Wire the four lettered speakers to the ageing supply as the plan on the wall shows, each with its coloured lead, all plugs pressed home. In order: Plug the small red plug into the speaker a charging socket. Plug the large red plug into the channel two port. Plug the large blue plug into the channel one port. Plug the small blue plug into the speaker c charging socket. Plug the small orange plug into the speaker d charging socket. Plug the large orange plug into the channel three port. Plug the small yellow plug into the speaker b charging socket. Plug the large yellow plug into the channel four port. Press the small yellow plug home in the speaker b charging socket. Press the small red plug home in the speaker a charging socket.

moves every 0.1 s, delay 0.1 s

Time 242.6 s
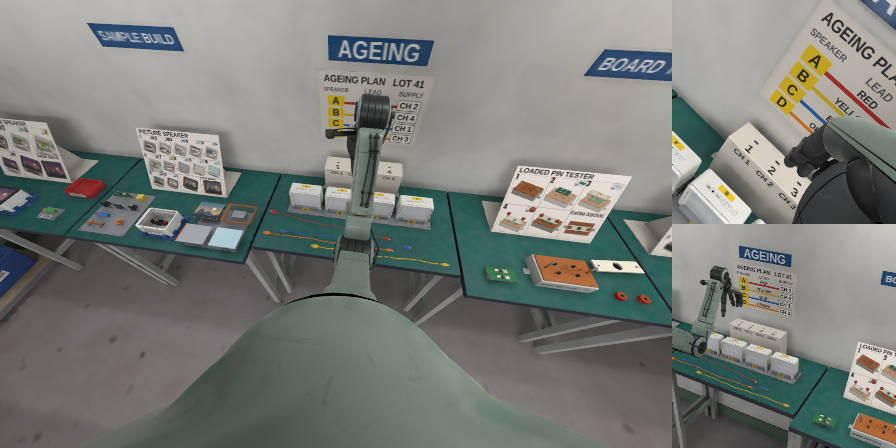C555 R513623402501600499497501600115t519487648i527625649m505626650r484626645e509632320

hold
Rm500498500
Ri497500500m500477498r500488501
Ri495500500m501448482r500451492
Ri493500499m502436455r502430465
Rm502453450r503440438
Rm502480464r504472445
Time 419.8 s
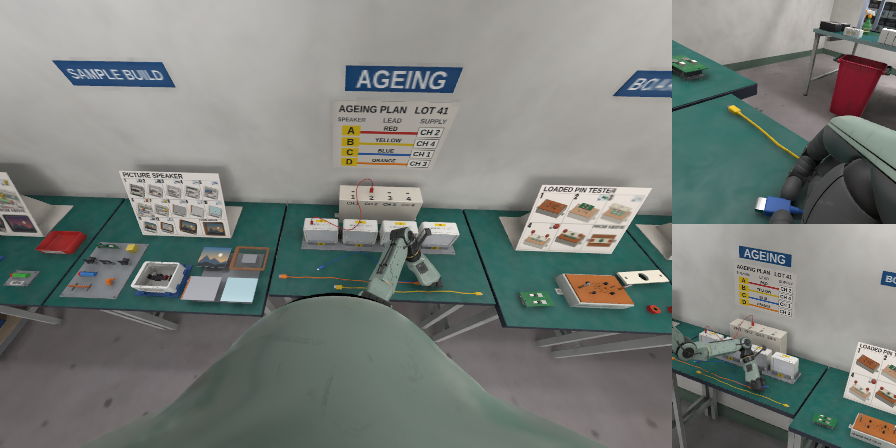C555 R598725343542589516538499408004t524538628i524570630m508553581r486549572e520654288

R500500499t499506499i501495498m500500497r500501497
R500498499
R500494500m500501498r500501498
R500490500t500504498i501497498r500502499
R501488500t500503499i500497499m500500501r500501501
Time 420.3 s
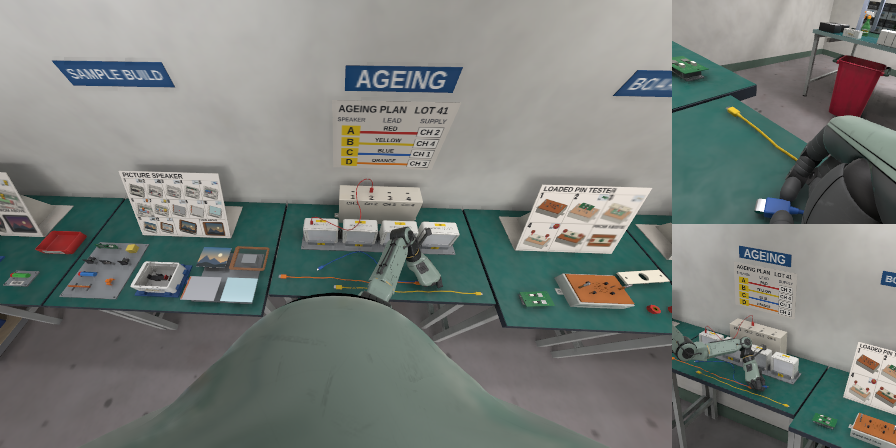C555 R598724343542589515538498408003t523539629i524569631m508553576r486550568e519654287

R501489500m500499503r500500502
R500494500m500499504r500499503
hold
hold
R498493500499496501500
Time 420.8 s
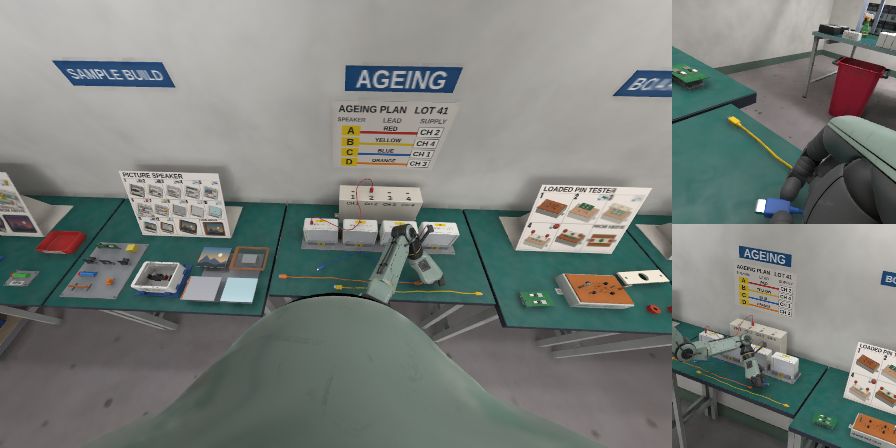C555 R598719343542589515538498408003t523539629i524570631m508553580r486551571e519655286

R496485500498491502500
R494481499497485504500
R493480499496480505500m500500501r500499501
R492479500495475506500i501496498
R490478501493472506500t501504498m500501500r500500499
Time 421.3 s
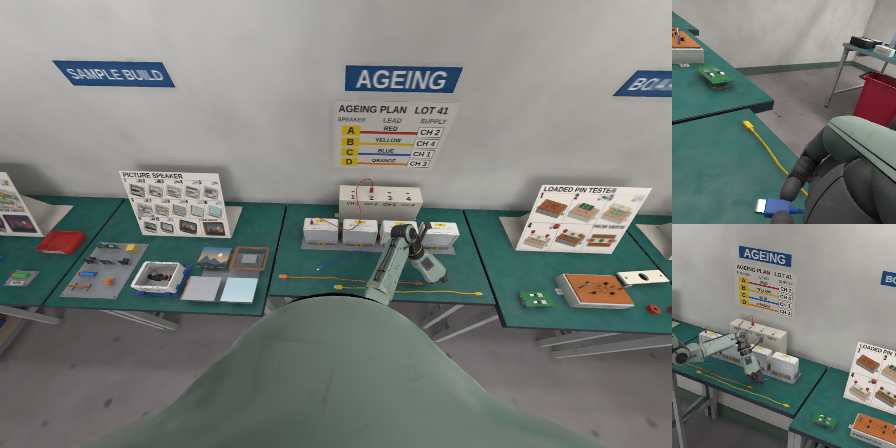C555 R595712343533592520557497418003t522539629i524570631m508553580r486550571e515659279

R489478501492470505500i501495497m500501498
R489478501491470505500t501505498m500501497r500501497
R489478503491470504500m500500497
R488478505490469503500t500506498m500500497r500501498
R487479508489469502500
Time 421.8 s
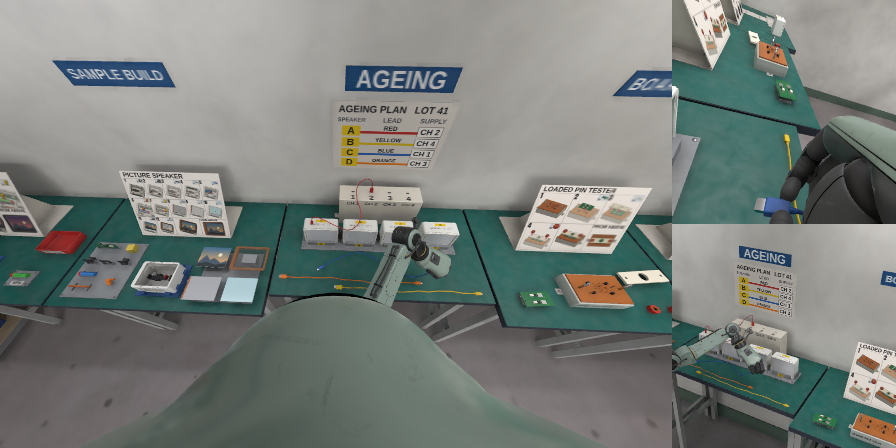C555 R588700343512598517593495463004t523539629i524569631m508554578r486551569e510663268

R486481510489470500500r500501499
R485481513489470499500
R484480516488470498500
R484480519488471497500
R484482520489471496500
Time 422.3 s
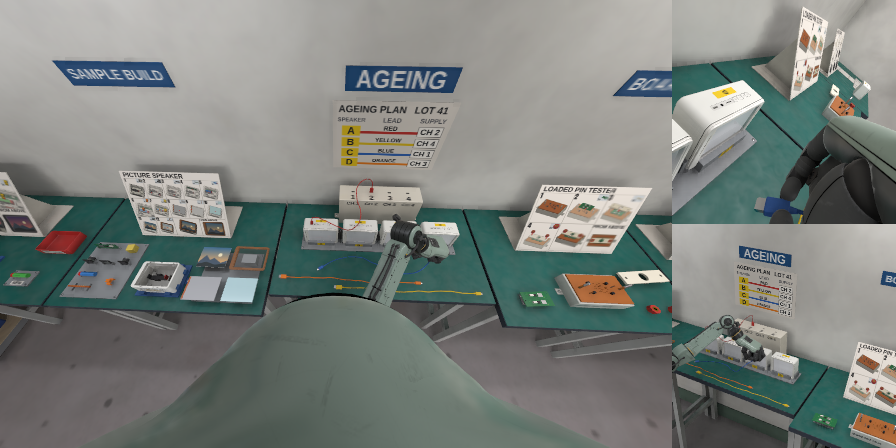C555 R579688349507600499597493522003t523539629i524570631m508554576r486552568e509663267

R484482520490470494500
R484481520491470493500
R483481520491471492500
R482482520492471491500
R482482519494470490500
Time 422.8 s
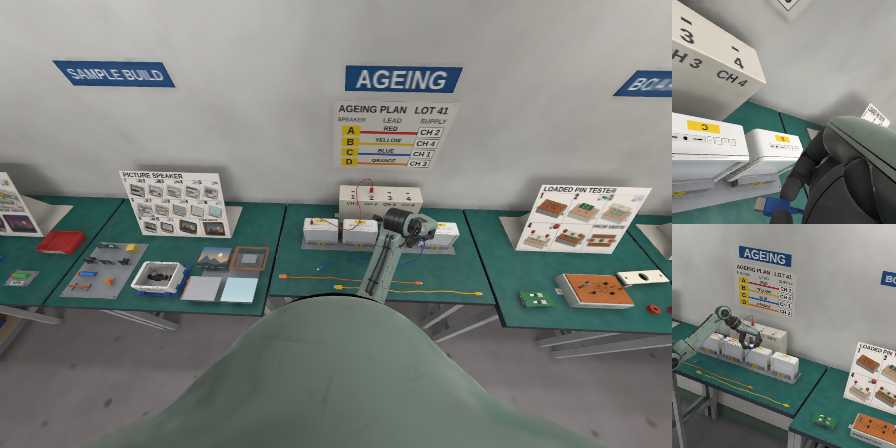C555 R571678359524596487569492572003t523539629i524570631m508554576r486552568e508662271

R482482518495470489500
R480484519496470489500
R479487521497470489500
R476489523499471489500
R474491524501471490500
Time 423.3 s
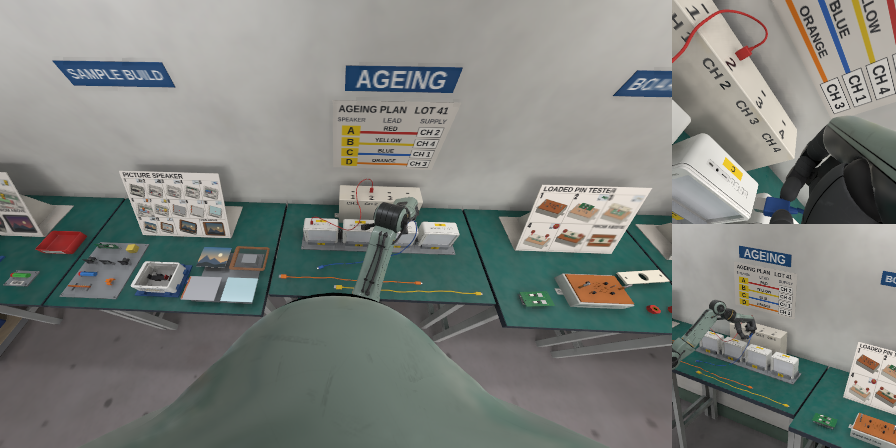C555 R562668371549587499516492598003t523539629i524570631m508554576r486552568e507662272

R473493524502470490500
R473494524503469490500
R473493524504469490500
R474492525506470491500
R474493526507470492500
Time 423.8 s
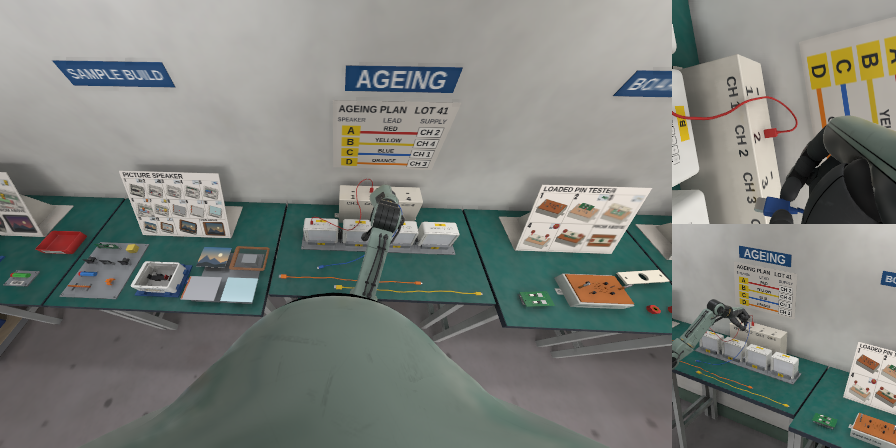C555 R549663384558576529464492593003t523539629i524570631m508554576r486552568e506662271

R474496526508469493500
R473499529509469494500
R472502531509470496500
R473507533510471498500
R474512534510471499500
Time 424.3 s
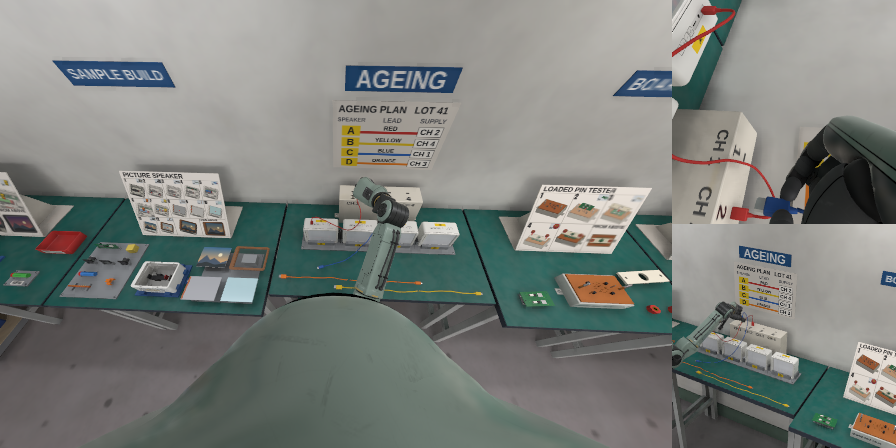C555 R532660403537559572415491551003t523539629i524570631m508554576r486552568e509660277

R478514532509475501500
R483515529507480502500
R487516523506484502500i501493497
R490515517504488501500
R494514511502493501500
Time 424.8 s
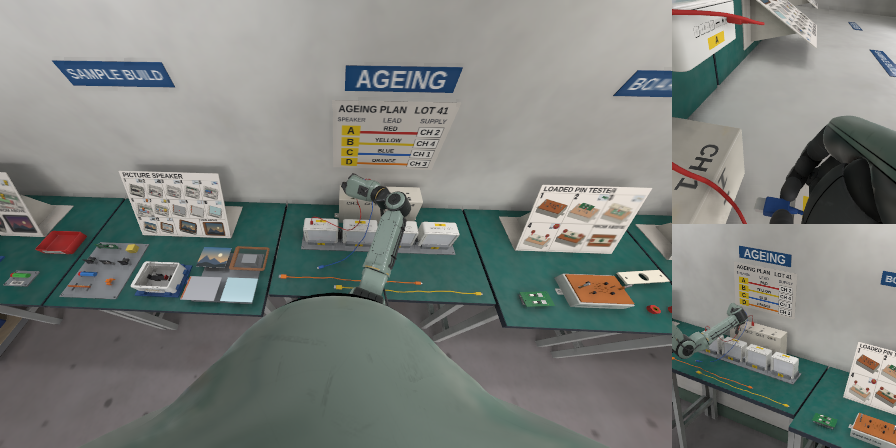C555 R519667421502546589401486509003t523539629i524570631m508554576r486552568e516653291

R498512506
R500508502t500505498i501495498
Rt500503499i501496499m500500501r500499501
Rm500500503r500499502
Rt499503499m500499504r500499503
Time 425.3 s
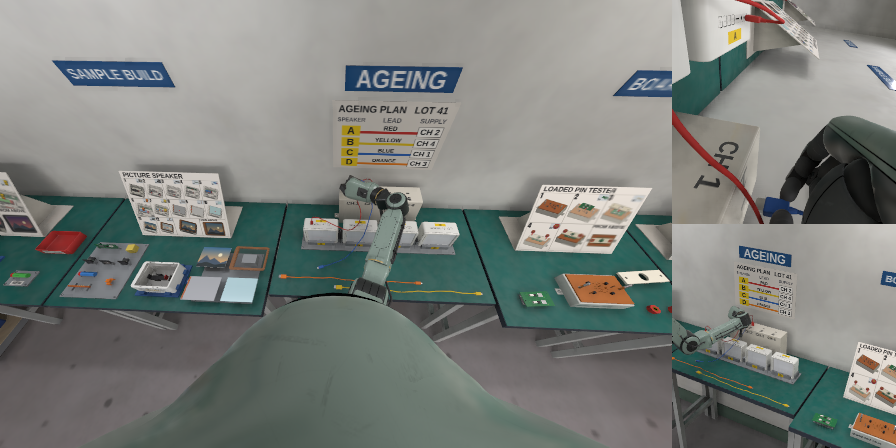C555 R517672425496544590401485503003t523539629i524569631m508554576r486552568e518650296

Rr500499503
R499501501499500500500m500500502
R497502503498500500500
R496503504498500500500
R497505504
